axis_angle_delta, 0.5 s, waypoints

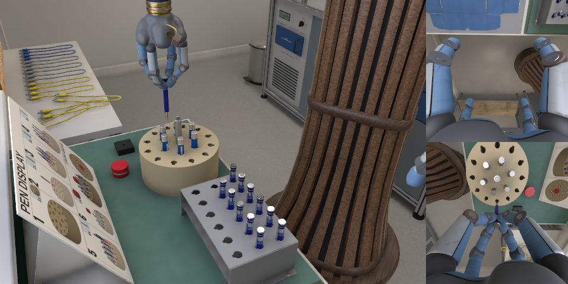R 485 -432 1055, 0 1 -100, 19 -98 -1, 9, tips 0 -15 177, 14 0 178, 0 14 177, -15 0 178. L 702 292 1150, 0 0 -100, 20 -98 0, 195, tips 0 110 179, 110 0 179, 0 -110 179, -110 0 179. Camera 1230 141 1482, -72 -41 -56, -50 87 1

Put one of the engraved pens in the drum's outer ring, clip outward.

right position: 0.0 0.2 -5.2; rotation: -0.58 -0.25 -0.78 0.7; gripper: 0.0; thumb: 0.0 0.6 -0.3; index: -0.9 0.0 -0.5; middle: -0.1 -0.8 -0.4; ring: 1.0 -0.1 -0.5
left position: 0.0 0.0 -0.1; rotation: 0.34 0.87 -0.36 0.1
